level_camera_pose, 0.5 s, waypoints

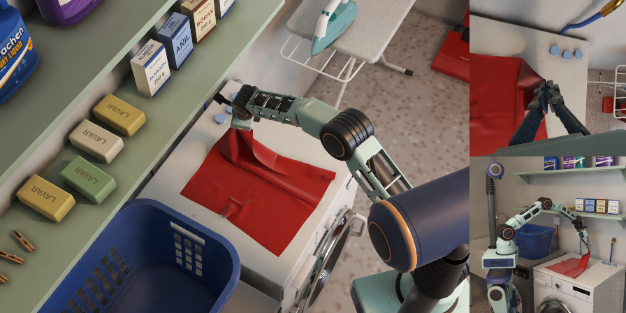R -48 1472 1100, -10 91 41, 21 -39 90, 1. Camera 2478, -4 83 55, 100 4 0
R488868525490591541521461590001

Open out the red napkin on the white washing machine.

R490879540484586548490450586000
